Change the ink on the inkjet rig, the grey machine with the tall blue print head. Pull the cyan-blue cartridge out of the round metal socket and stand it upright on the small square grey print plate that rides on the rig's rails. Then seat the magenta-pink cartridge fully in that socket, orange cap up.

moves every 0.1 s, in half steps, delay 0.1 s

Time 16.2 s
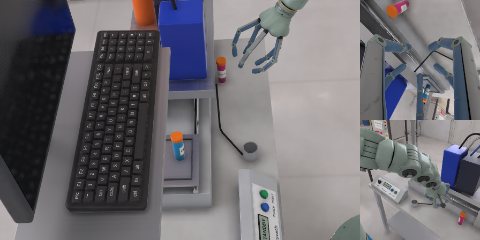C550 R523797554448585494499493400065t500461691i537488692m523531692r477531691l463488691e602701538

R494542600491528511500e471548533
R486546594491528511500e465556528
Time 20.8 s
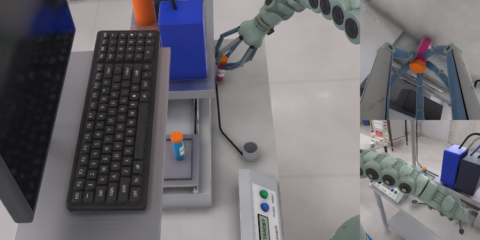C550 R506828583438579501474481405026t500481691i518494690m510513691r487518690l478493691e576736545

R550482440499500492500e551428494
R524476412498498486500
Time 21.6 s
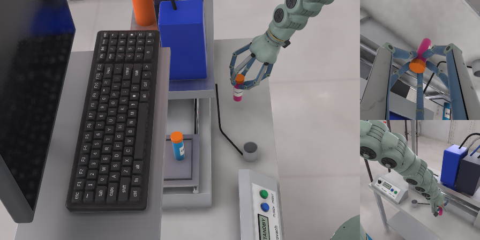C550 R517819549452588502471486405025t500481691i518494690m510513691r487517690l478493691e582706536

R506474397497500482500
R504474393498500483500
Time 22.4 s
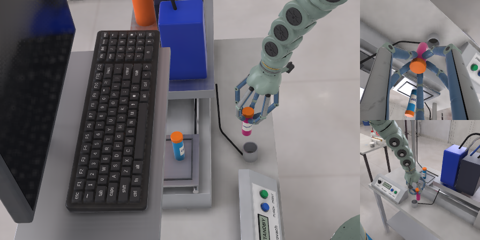C550 R521809506474596502468493405023t500481691i516495690m509513690r489515689l481494690e566688494

R501512480
hold
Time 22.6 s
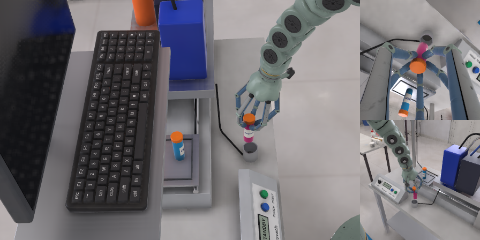C550 R521810502476597501468493406023t500481691i516495690m509513690r489515689l480494690e564688489

R501500498498498499500
hold
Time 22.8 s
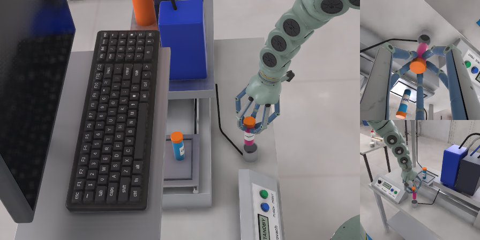C550 R522811500477597501468493406023t500481691i516495690m509513690r489515689l480494690e563689489

R498502499
R500510500
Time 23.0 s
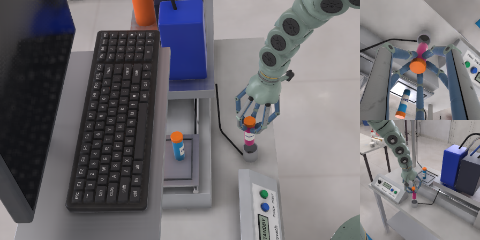C550 R522811500477597501468493405023t500481691i516495690m509513690r489515689l480494690e563689489

R502522501501500498500t500521491m485477488l520505492
R504526501503500497500i483505493m485477488l520505492
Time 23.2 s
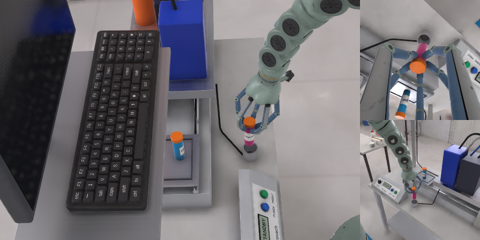C550 R521812500477597501469493405023t500481691i516495690m509513690r489515689l480494690e563689489

R506526499504500498500m485477488r512484492l520505492
R503516500m485477487r512484492l520505492
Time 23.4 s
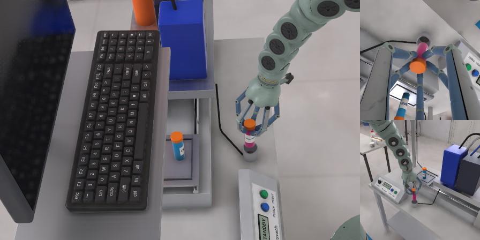C550 R522815501478598501468494405023t500481691i516495690m509513690r489515689l480494690e562691489

Rm485477488r512484492l520505492
Rm485477488r512484492l520505492
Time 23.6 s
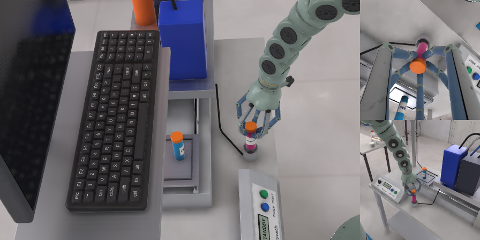C550 R522817500479598502468495405023t500481691i516495690m509513690r489515689l480494690e561693489

Ri483505494m485477488r512484492l520505492
R500500500i483505494m486477488r512484492l520505492
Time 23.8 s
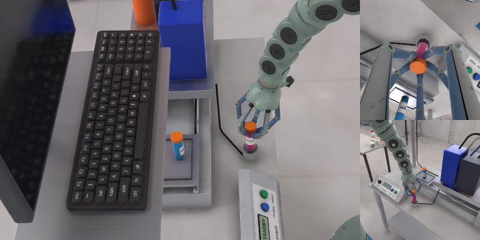C550 R522817501478598502468495405023t500481691i516495690m509513690r489515689l480494690e561693489

R502504501i483505494m486477488r513484492l520505492
R502508501i483505493m486476487l520505492
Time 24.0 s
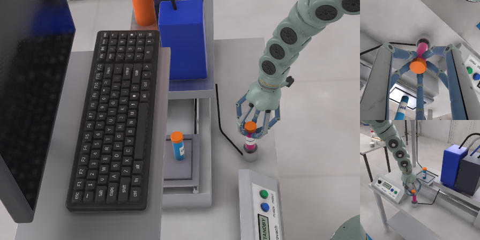C550 R522817501478598503468495405023t500481691i516495690m509513690r489515689l480494690e561693489

R502510501i483505493m486476487r513484492l520504492
R500510500i483505493m486476487r513484492l520504492
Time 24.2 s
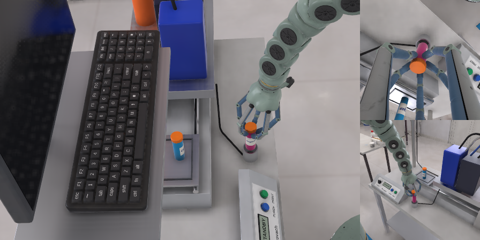C550 R523818501478598502468495405023t500481691i516495690m509513690r489515689l480494690e561694489

R500510500i483505493m486476487r513484492l520504492
R499510502i483505493m486476487r513484492l520504492
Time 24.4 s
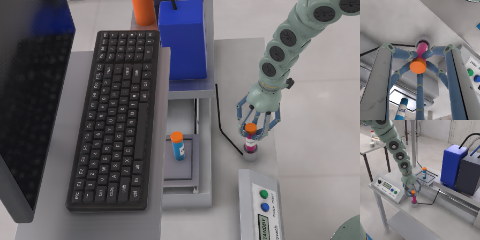C550 R523819501478598503468495405023t500481691i516495690m509513690r489515689l480494690e560694489

R500510500i483505493m486476487r513484492l520504492
R500510500i483505493m486476487r513484492l520504492
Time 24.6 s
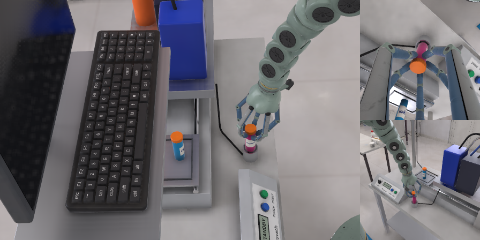C550 R522820501478598503468495405023t500481691i516495690m509513690r489515689l480494690e560695490

R501510498i483505493m486476487r513484492l521504492
R503510500i483505493m486476487r513484492l521504492
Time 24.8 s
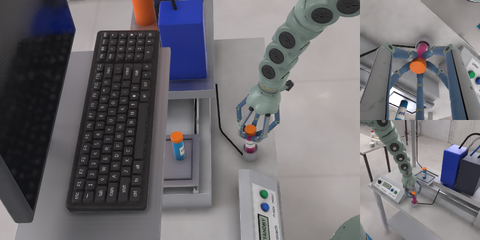C550 R522821501478598503468495405023t500481691i516495690m509513690r489515689l480494690e559696490

R503510500i483505493m487476487r513484492l521504492
R501512498i483505493m487476487r513485492l520504492
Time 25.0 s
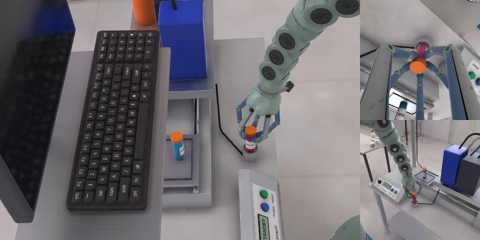C550 R523822501478598503468495405023t500481691i516495690m509513690r489515689l480494690e559697490

R500512500i483505493m487476487r513485492l520503492
R500510500i483505493m487475487r513485492l520503492
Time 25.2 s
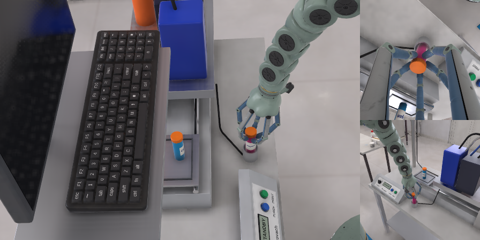C550 R523824501479598502469495405023t500481691i516495690m509513690r489515689l480494690e559698491

R500510500i483505493m487475487r513485492l520503492
R500510500t500522490i483504493m487475487r513485492l520503492
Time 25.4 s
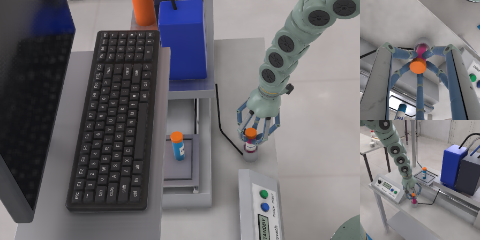C550 R523825501479598502469495405023t500481691i516495690m509513690r489515689l480494690e558699491

R502512501i483504493m487475487r513485492l520503492
R500512503i483504494m487475488r513485493l520503493
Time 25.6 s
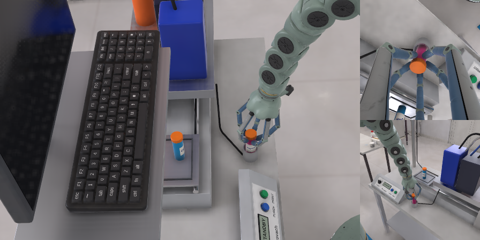C550 R523826501479598502469496405023t500481691i516495690m509513690r489515689l480494690e558700491

R499512502i483504494m487475488r513485493l520503493
R500510500i483504494m487475488r513485493l520503493
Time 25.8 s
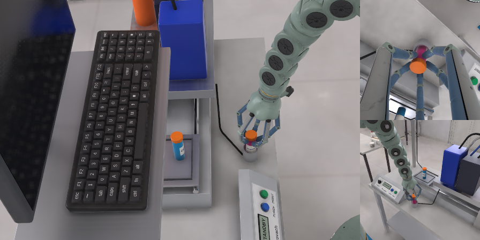C550 R523827501479598502468495405023t500481691i516495690m509513690r489515689l480494690e557701492

R501508498i483505493m487475487r513485493l520503492
R500508500i483505493m487475487r513485493l520503492
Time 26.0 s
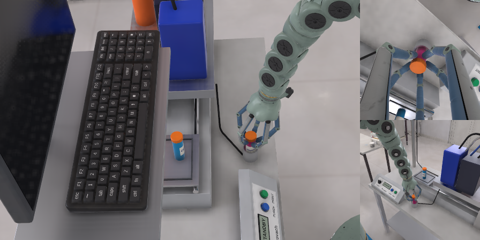C550 R523828501478598503468495405023t500481691i516495690m509513690r489515690l480494690e557702492

R500510500i482505493m487475487r513485492l520503492
R500510500i482505493m487475487r513485492l520503492
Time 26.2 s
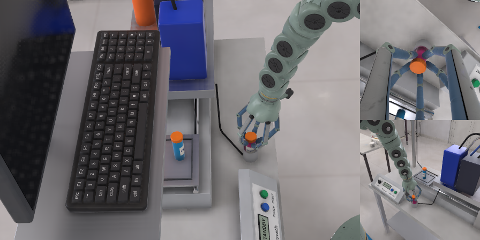C550 R523829501478598503468495405023t500481691i516495690m509513690r489515690l480494690e557703493

R501510498i482505493m487475487r513485493l520503493
R500512500i482505493m487475487r513486493l520503493
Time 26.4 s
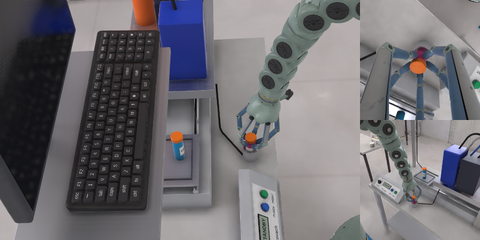C550 R523830501478598503468495405023t500481691i516495690m509513690r489515690l480494690e556704493

R500500500i482505493m487475487r512486493l520503492
Ri483504494m488475488r512486493l520503493
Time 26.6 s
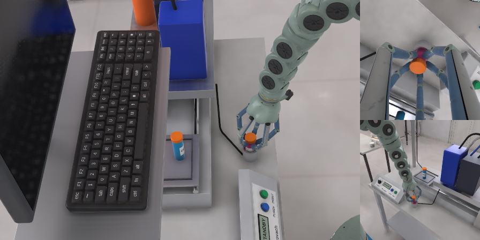C550 R523830501478598503468495405023t500481691i516495690m509513690r489515690l480494690e556704493

R500500500i482504493m487475487r513486493l520502493
Ri482505493m487475487r512486493l520502493
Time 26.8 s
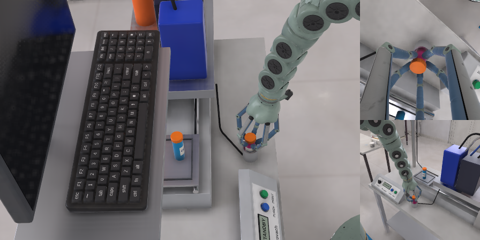C550 R522830501478598503468496405023t500481691i516495690m509513690r489515690l480494690e556704493

Ri482505493m487475487r512486493l520502492
Ri482504493m487475487r512486493l520502492
Rt500518493i486504495m490479491r510489495l516502495
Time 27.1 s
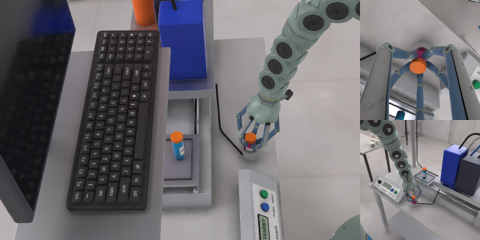C550 R523830501478598503468495405023t500481691i516495690m509513690r489515690l480494690e556704493

R501500498t500507498i495501498m496492497r504496498l506501498
Rt500499500i501500500m500501500r500501500l499500500
Rt500499500r499501500
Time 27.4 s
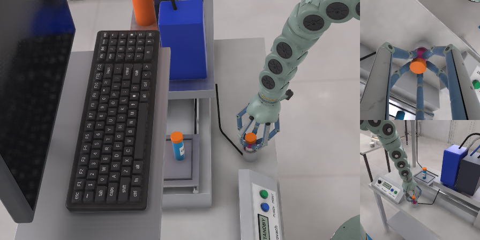C550 R523830501478598503468495405025t500480691i517494690m510513691r489516690l480493690e556704493

Rt500499500i501500500m501501500r499501500l499500500
Rt500498500i502499500m501501500r499502500l498499500
Rt500495500i506498500m504505500r497504500l495498500
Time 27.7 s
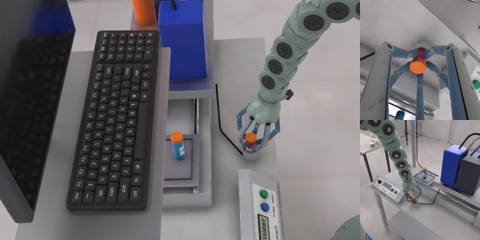C550 R523830501478598503468496405028t500478691i518494690m511515691r488517690l478493691e556704493

Rt500489500i512496501m508511501r493509501l489496501
Rt500485500i516495501m511515500r490513501l485495501
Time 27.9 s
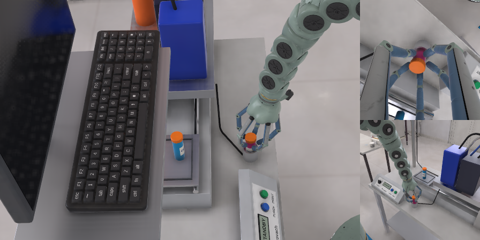C550 R523830501478598503468495405035t500475691i522493690m513518691r486520690l475492691e556704493

Rm508511500r493510501l490497501
Ri507498500
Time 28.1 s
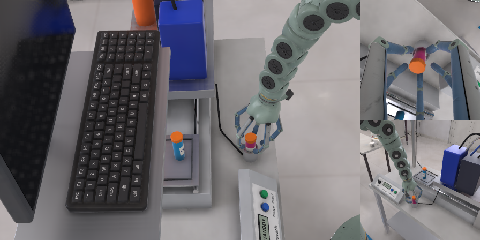C550 R523830501478598503468495405052t500467691i530490691m519526691r481526691l467489691e556704493

hold
hold
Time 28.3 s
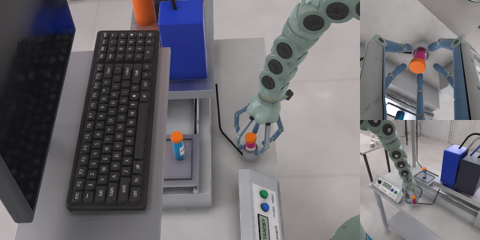C550 R523830501478598503468495405064t500461691i536488691m522531691r477531691l463488692e556704493

R502488501
R506474499
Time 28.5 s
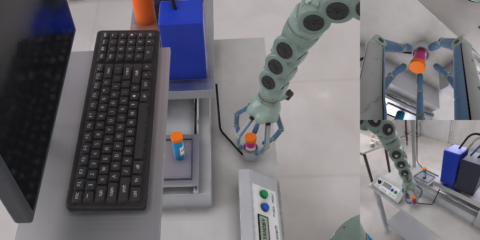C550 R523830501478598503468495405064t500461691i537488691m523531691r477531691l463488692e556704493

R521460499
R538452500
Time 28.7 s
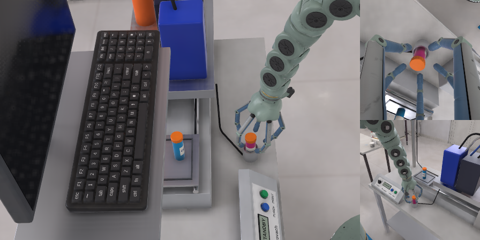C550 R524827501478598503469495405064t500461691i537488691m523531691r477531691l463488692e558702493

R558454501
R575460499
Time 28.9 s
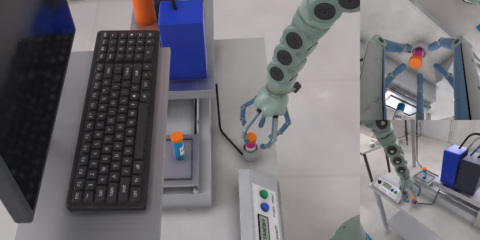C550 R529821501478597503469495405064t500461691i537488691m523531691r477531691l463488692e562697493

R574468498
R564470497
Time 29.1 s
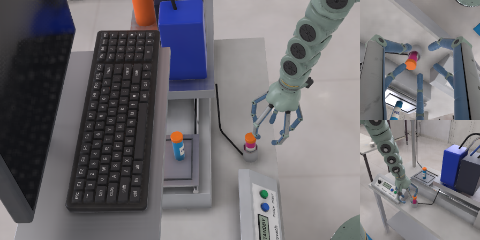C550 R537817500477597502469495405064t500461691i537488691m523531691r477531691l463488692e568692494

R547478499
R534484502
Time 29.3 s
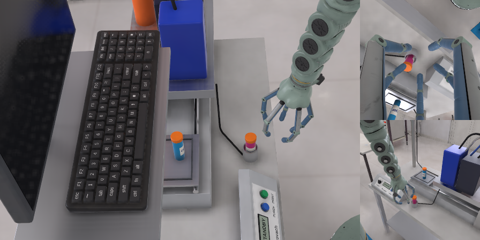C550 R542815500477597502469495405064t500461691i537488691m523531691r477531691l463488692e574688495

R517492504
hold
